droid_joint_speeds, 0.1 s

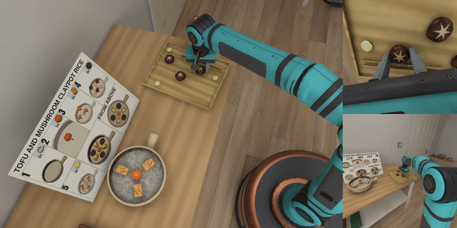R joints 34 9 97 0 74 47, 623 -386 24, 0 0 -100, 99 16 0, 42. Camera 528 192 898, 17 -37 -91, -97 -25 -8

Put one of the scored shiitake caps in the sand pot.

[0.00, -0.02, -0.09, 0.00, 0.11, 0.00, 0.65]
